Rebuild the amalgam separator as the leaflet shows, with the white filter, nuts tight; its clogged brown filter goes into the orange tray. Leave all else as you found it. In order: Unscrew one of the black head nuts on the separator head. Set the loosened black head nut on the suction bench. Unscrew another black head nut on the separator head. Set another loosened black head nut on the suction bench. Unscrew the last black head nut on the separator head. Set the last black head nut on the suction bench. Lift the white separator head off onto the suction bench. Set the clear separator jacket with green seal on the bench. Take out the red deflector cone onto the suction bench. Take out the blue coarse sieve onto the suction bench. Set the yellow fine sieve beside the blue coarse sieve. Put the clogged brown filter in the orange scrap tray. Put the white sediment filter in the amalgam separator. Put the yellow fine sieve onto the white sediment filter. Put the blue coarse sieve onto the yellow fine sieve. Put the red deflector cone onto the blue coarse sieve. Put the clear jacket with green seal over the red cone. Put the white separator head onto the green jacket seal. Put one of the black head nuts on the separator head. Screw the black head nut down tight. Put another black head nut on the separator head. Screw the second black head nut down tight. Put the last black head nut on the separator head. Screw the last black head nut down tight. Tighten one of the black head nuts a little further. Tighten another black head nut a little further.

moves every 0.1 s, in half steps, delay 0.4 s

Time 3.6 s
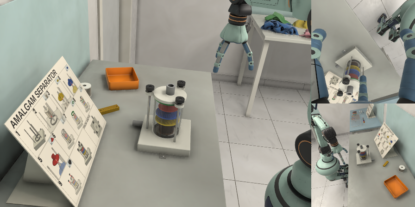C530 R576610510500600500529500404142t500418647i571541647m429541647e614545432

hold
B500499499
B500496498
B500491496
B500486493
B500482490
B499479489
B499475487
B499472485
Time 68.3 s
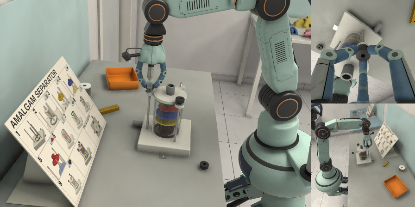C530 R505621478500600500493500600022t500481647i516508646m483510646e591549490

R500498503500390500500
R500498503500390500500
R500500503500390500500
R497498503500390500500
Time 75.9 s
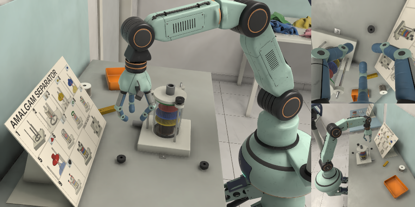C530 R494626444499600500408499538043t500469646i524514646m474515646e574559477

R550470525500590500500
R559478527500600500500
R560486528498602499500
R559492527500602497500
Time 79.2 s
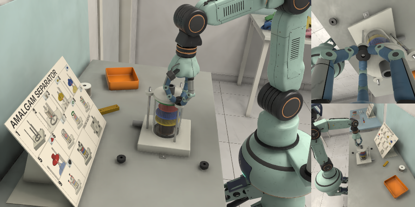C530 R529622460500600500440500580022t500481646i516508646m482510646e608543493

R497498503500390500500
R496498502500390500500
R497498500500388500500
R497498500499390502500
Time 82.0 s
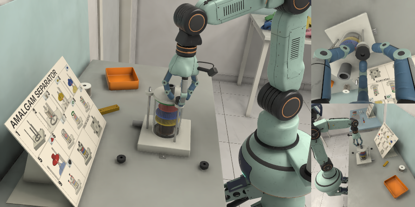C530 R529621460500600500411500454039t500472647i524514646m476514646e608543493

R500500500500610500500
R500500500500610500500
R500500500500608500500
R500500500500608500500
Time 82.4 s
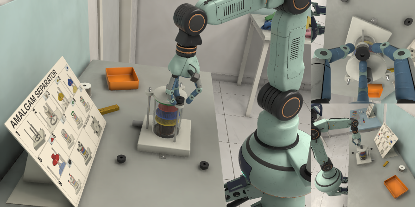C530 R529621460500600500406500535039t500472647i524514646m476514646e608543493

R500500500500610500500
R500500500500610500500
R500500500502610501500
R500500500502610501500
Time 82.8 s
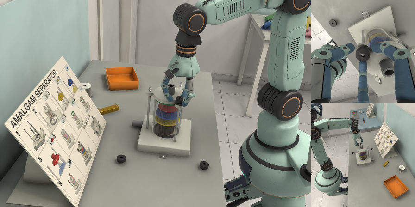C530 R529621460500600500463500593039t500472647i524514646m476514646e608543493

R500500500500602500500t500505500i496498500m504498500
R500500500500564500500
R500500500500524500500t500505500i496498500
Rt500505500i496498500m504498500
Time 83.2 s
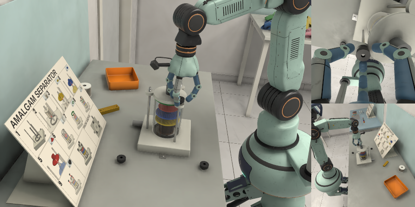C530 R529621460500600500544500590039t500472647i524514646m476514646e608543493

Rt500505500i496498500
Rt500505500i496498500m504498500
Rt500501500i499500500m500499500
R500502500500492500500t500506497i492495496m508495496
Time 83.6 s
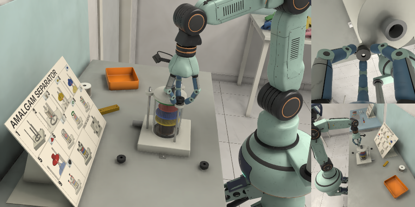C530 R529621460500600500582500558031t500477647i521512646m480512646e608543493

R500502500500454500500t500512494i485491492m515491492
R500500500500412500500t500516491i480488488m521489488
R500500500500396500500
R500498500500392500500m520490489
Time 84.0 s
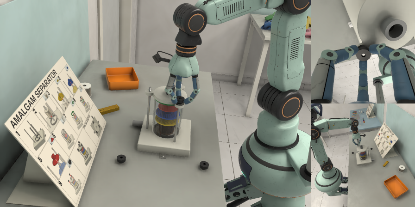C530 R529621460500600500581500558026t500481647i519511647m481511647e608543493

R500498500500388500500t500515493i482489490
R500498503500390500500
R500498503500392500500
R499498502500390500500
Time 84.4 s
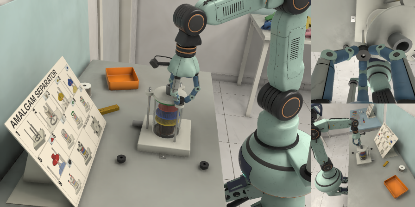C530 R529622460500600500539500592023t500482646i517510646m482510646e608543493

R499498502500390500500
R499498502500390500500
R499498502500392500500
R499498502500390500500
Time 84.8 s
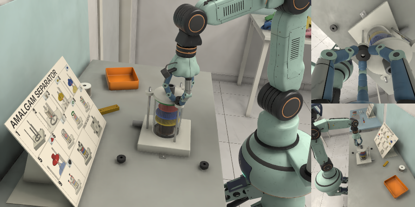C530 R529622460500600500458500591023t500482646i517510646m482509646e608543493

R497498503500390500500i483489490m521492489
R497498503500390500500
R497498500500392500500
R497498500500392500500
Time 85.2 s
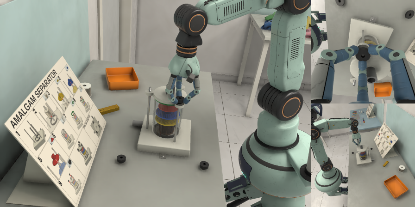C530 R530621460500600500404500529023t500481646i517510646m482509646e608543493

R497498500500390500500
R497498500500388500500
R497498500500392500500m519490490
R497498500500390500500
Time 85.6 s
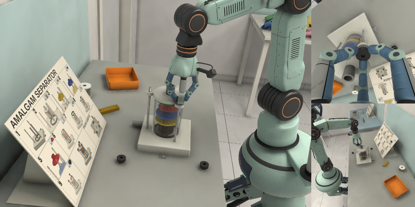C530 R530621460500600500414500449023t500481646i517509646m483510646e608543493

R497498500500390500500
R498498499499392502500
R497498497499390502500
R497498497500396500500t500512495i486492493m514492493
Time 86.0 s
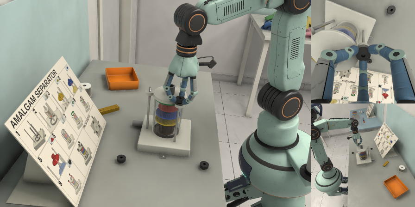C530 R530621460500600500481500402023t500482646i518509646m483510646e608543493

R498498499500436500500t500504498i495497498m505497498
R498498499500486500500t500499500i501500500m499500500
R498498499500544500500t500497500i502501500m497502500
R498500499500588500500t500495500i504502500m496502500
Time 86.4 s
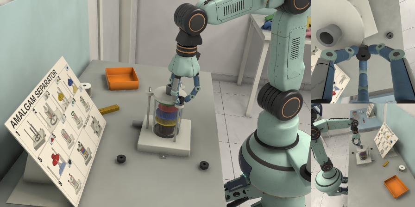C530 R530621460500600500559500420023t500482646i518509646m483510646e608543493

R500500500500606500500t500492500i504504500m494503500
R500500500500608500500t500494500i504504500m496502500
R500500500500608500500i502502500
R500500500500610500500
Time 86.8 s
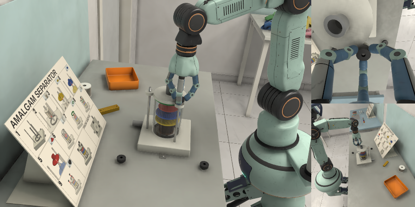C530 R529621460500600500570500428027t500480647i520510647m481511646e608543493

R500500500500610500500
R500500500500610500500
R500500500500610500500
R500500500500610500500
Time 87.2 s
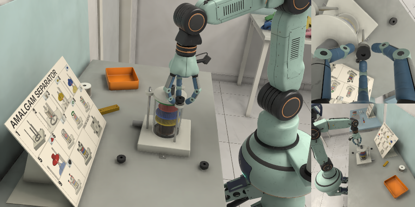C530 R529621460500600500496500400039t500473646i524514646m477514646e608543493

R500500500500608500500
R500500500500608500500
R500500500500608500500
R500500500500610500500
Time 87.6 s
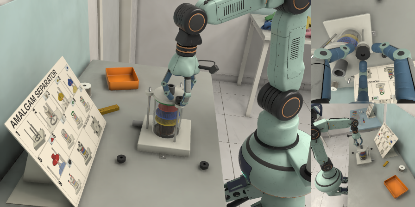C530 R529621460500600500422500437039t500472646i524514646m476514646e608543493

R500500500500610500500
R500500500500608500500
R500500500500610500500
R500500500499610502500
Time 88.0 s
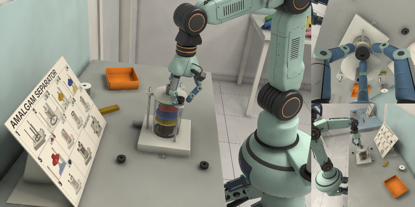C530 R529621460500600500401500514039t500472646i524514646m476514646e608543493

R500500500499610502500
R500500500500610500500
R500500500501610498500
R500500500500608500500
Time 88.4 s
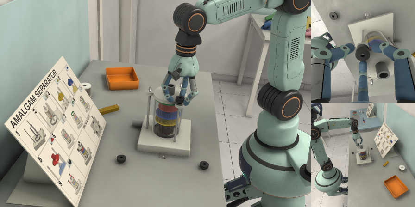C530 R529621460501600500444500583039t500472646i524514646m476514646e608543493

R500500500500608500500
R502500501500602500500t500505500i496498500m503498500
R500500500500562500500
R500500500500522500500i496498500m503498500
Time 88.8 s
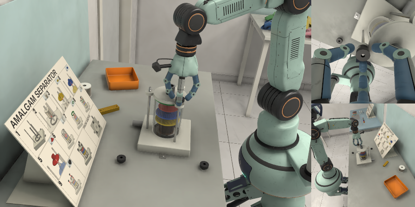C530 R529621460500600500525500597039t500472646i524514646m476514646e608543493

Rt500505500i496498500m503498500
Rt500504500i496498500m503498500
Rt500505500i496498500m504498500
Rt500499500i496498500m499500500
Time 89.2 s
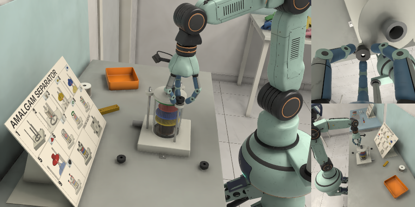C530 R529621460500600500580500560034t500476646i522512647m478513646e608543493

R500500500500492500500t500503498i496498498m504498498
R500500500500454500500t500509496i489493494m512493495
R500500500500412500500t500513495i486492492m515492493
R500500500500394500500t500512495i486491492m516492492
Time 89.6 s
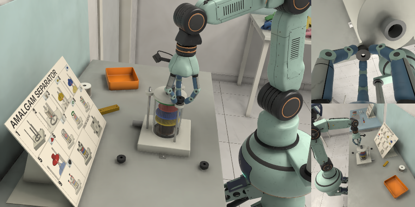C530 R529621460500600500581500558027t500480647i518510647m480511647e608543493

R500498500500392500500t500513494i485490491m517492491
R500498500500392500500t500515493i483488490m519491490
R500498500500388500500i482488489m520490489
R500498500500390500500
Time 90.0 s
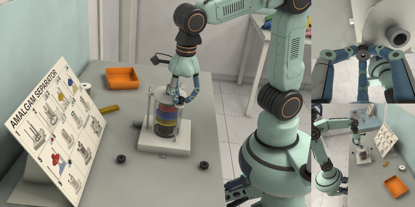C530 R529621460500600500557500582024t500481646i516510646m481510646e608543493

R499498502500392500500
R499498502500390500500
R499498502500388500500
R499498502500390500500
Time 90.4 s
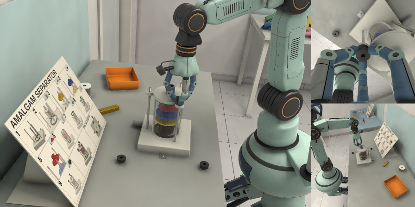C530 R529621460500600500477500597023t500481646i516510646m481510646e608543493

R499498502500390500500
R499498502500390500500
R499498502500390500500t500516492i482488489m519491490
R497498500500390500500
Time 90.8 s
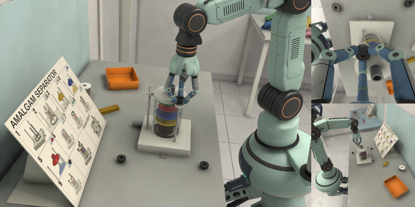C530 R530621460500600500413500549023t500481646i516510646m482509646e608543493

R497498500500392500500
R497498500500390500500
R497498500500392500500
R497498500500392500500
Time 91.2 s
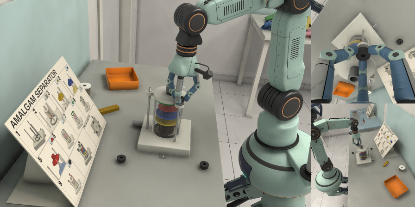C530 R530621460500600500406500467023t500481646i516510646m482510646e608543493

R497498500499392502500
R497498500499390502500
R498498499500390500500
R498498499500390500500
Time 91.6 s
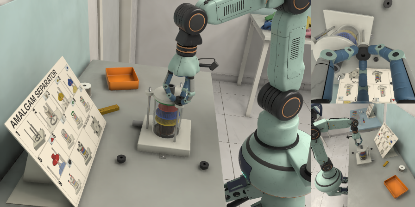C530 R530621460500600500461500408023t500481646i517509646m482510646e608543493

R498498499500400500500t500512495i485491492m514493493
R498498499500438500500t500504499i495497498m505497498
R500498500500488500500t500499500i501500500m499500500
R500498500500544500500t500497500i502501500m497501500
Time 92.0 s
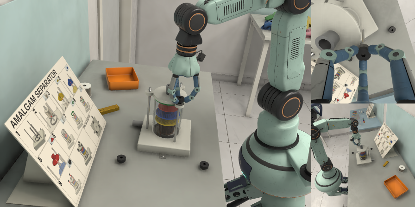C530 R529621460500600500542500409023t500481646i517509646m483510646e608543493

R500500500500588500500t500495500i504502500m496502500
R500500500500604500500t500493500i505504500m494503500
R500500500500608500500t500494500i504504500m496502501
R500500500500610500500
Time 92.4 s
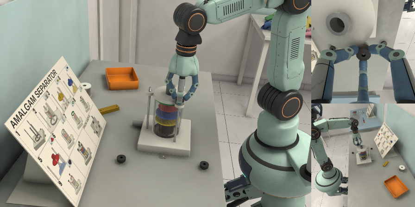C530 R529621460500600500578500437025t500480647i518510647m482511646e608543493

R500500500500608500500t500499500i501501500
R500500500500608500500
R500500500500610500500
R500500500500610500500
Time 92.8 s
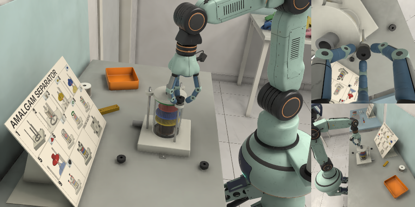C530 R529621460500600500515500401037t500473647i523513647m477513646e608543493

R500500500500610500500
R500500500500608500500
R500500500500608500500
R500500500500608500500
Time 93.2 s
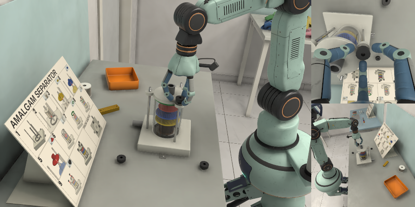C530 R529621460500600500437500422039t500472647i524514647m476513647e608543493

R500500500500610500500
R500500500500610500500
R500500500500610500500
R500500500499610502500
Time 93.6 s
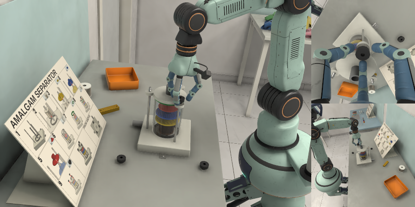C530 R529621460500600500400500494039t500472647i524514647m476513647e608543493

R500500500499610502500
R500500500500610500500
R500500500500608500500
R500500500500608500500
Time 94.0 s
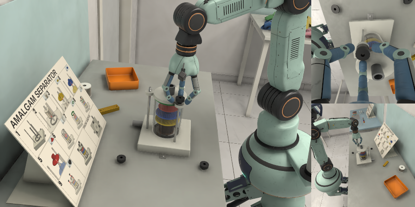C530 R529621460500600500428500570039t500472647i524514647m476513647e608543493

R500500500500608500500
R500500500500610500500
R500500500500604500500t500505500i495498500m505498500
R500500500500564500500
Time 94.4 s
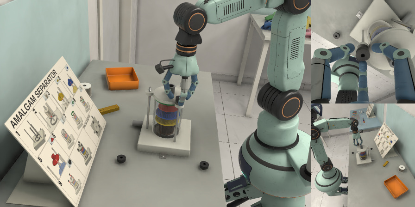C530 R529621460500600500504500600039t500472647i524514647m476513647e608543493

R500500500500522500500t500505500i495497500m505497500
Rt500505500i496497500m505497500
Rt500505500i496497500m505497500
Rt500505500i495497500m501500500
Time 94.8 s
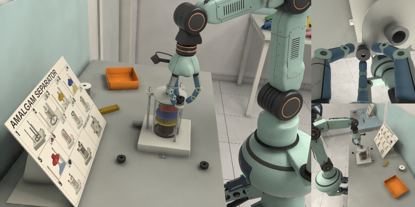C530 R529621460500600500576500566038t500473647i524514647m477513647e608543493

Rt500501499i498499499m503498498
R500500500500492500500t500507496i491495495m511494494
R500500500500454500500t500512494i485491491m517490491
R500500500500412500500
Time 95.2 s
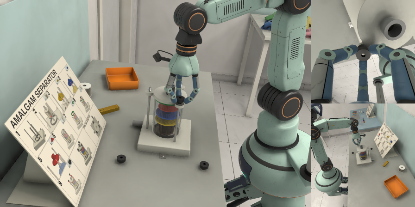C530 R529621460500600500582500558026t500479647i518511647m481511648e608543493

R500500500500394500500m517491491
R500498500500392500500t500513494i484491491m519490490
R500498500500390500500t500515493i482490490m521489488
R500498500500390500500t500516493i481489489m522489488
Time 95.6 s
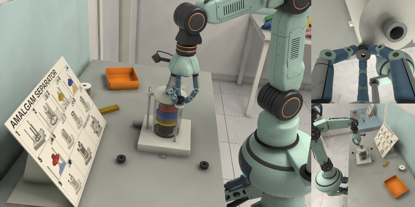C530 R529621460500600500572500569024t500480646i517510646m482510647e608543493

R499498502500392500500
R499498502500392500500
R499498502500392500500
R499498502500390500500
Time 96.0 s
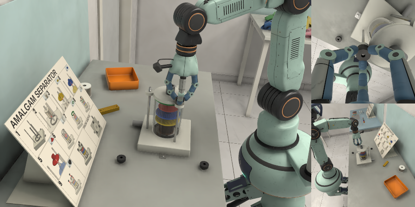C530 R529621460500600500498500600023t500481646i516509646m482509647e608543493

R499498502500388500500
R499498502500390500500
R499498502499390502500t500516492i481492489m521488488
R499498502499390502500
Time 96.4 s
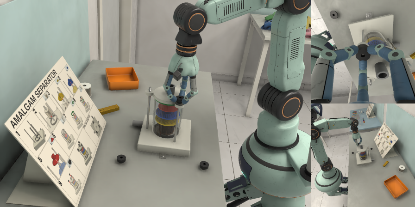C530 R529621460500600500425500566023t500481646i516508646m483510646e608543493

R497498500500390500500
R497498500500392500500
R497498500500390500500
R497498500500390500500
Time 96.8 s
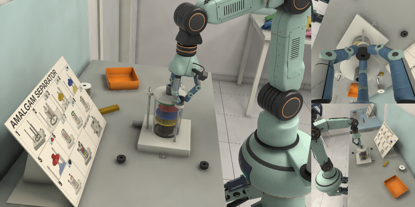C530 R530621460500600500401500488022t500480646i517508646m483510646e609543493

R497498500500390500500
R497498500499392502500
R497500500499392502500
R498500499500390500500
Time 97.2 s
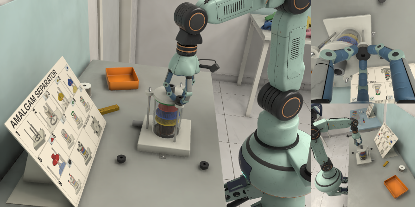C530 R530621460500600500443500418023t500481646i517508646m483510646e608543493

R497498497500390500500i479492489m520487488
R497498497500392500500
R498498499500390500500
R498498499500398500500t500512495i484493493m516490492
